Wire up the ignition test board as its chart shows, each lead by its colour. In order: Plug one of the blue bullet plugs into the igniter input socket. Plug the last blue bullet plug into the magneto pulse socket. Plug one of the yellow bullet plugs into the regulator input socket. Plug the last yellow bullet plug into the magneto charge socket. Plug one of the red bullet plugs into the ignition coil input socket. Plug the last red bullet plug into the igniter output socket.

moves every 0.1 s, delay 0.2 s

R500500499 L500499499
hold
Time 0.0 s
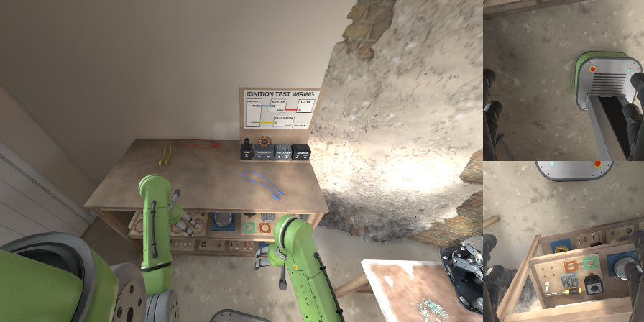C543 R536666294500600500402500519126t518426647i518574647m482574647r482426647e557628225 L439666328500600500598500479126t518574647i518426647m482426647r482574647e457625256 E512544

Re500499500 Le499508502
hold
hold
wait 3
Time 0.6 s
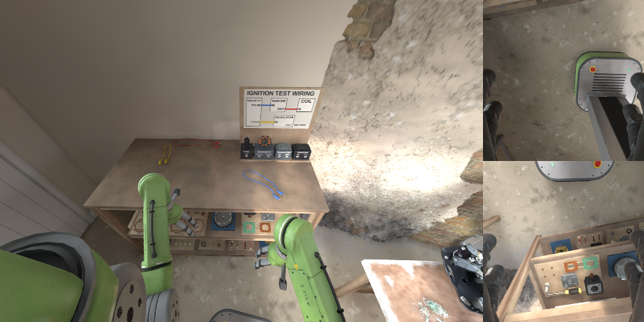C543 R536665294500600500402500519126t518426647i518574647m482574647r482426647e558627225 L438664328500600500598500479126t518574647i518426647m482426647r482574647e457625257 E512544

B503497506
B510490516
L501500500 B518482530
B526475542
B534468553
R504501503 B540463562
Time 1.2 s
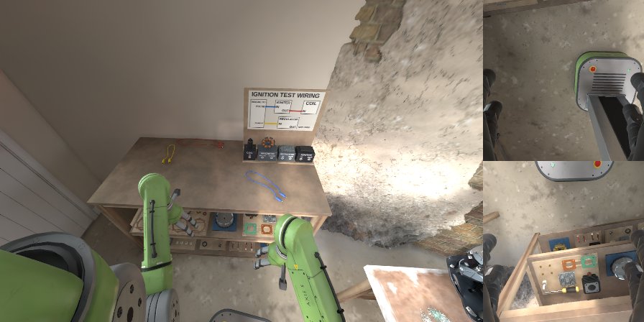C543 R537665295501600500402501519126t518426647i518574647m482574647r482426647e561627228 L440665329501600500598499479126t518574647i518426647m482426647r482574647e460626259 E512544

B545459570
B549456576
B551454580
B552454581
B551455579
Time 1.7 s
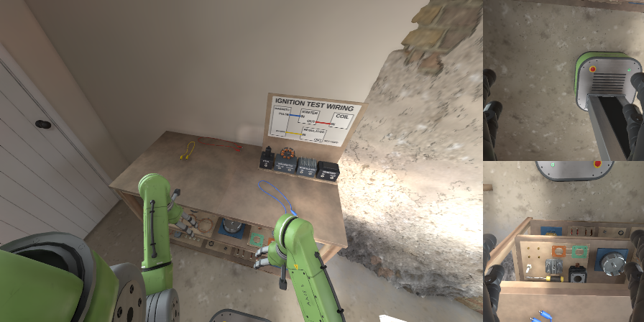C543 R536665294500600500402500519126t518426647i518574647m482574647r482426647e560627229 L438665329500600500598500479126t518574647i518426647m482426647r482574647e459626258 E512544

B548457575
B544460570
B539464562
B533469553
B526476541
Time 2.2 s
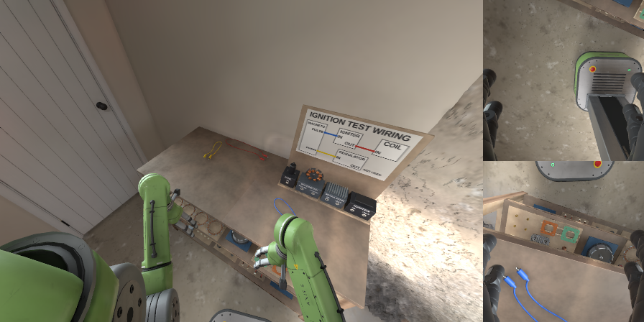C543 R535665294500600500402500519126t518426647i518574647m482574647r482426647e556627225 L438665328500600500598500479126t518574647i518426647m482426647r482574647e456626257 E512544

B518483529
B510490516
hold
hold
hold
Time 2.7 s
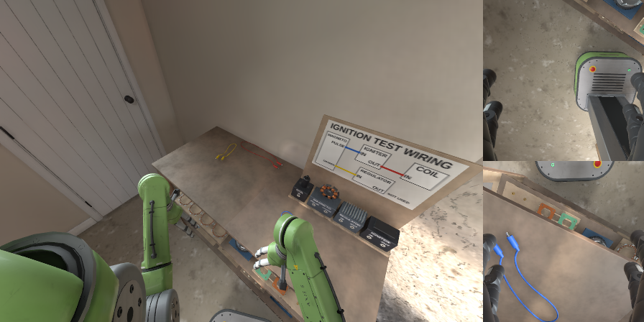C544 R535665293500600500402500519126t518426647i518574647m482574647r482426647e556627223 L438665328500600500598500479126t518574647i518426647m482426647r482574647e456626255 E512544

hold
hold
hold
hold
hold
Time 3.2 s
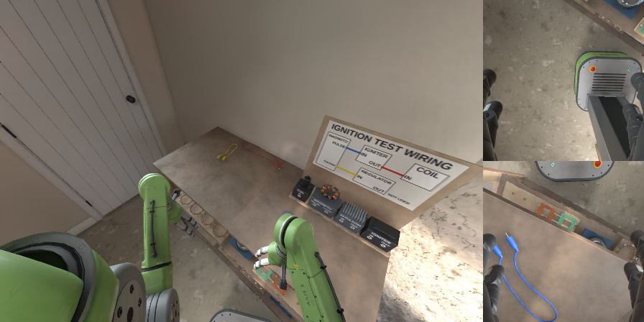C543 R536665294500600500402500519126t518426647i518574647m482574647r482426647e558627225 L439665328500600500598500479126t518574647i518426647m482426647r482574647e457626257 E512544

hold
hold
hold
hold
hold
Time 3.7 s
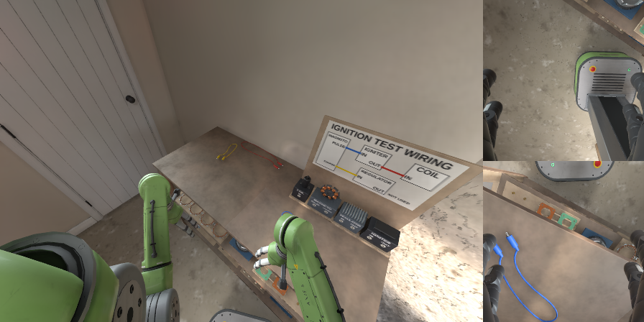C543 R536665294500600500402500519126t518426647i518574647m482574647r482426647e558627225 L439665328500600500598500479126t518574647i518426647m482426647r482574647e457626257 E512544

hold
hold
hold
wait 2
R498501505500497500500t500503500i500498500m500498500r500502500
R495504512500492500500t500508500i500492500m500492500r500508500
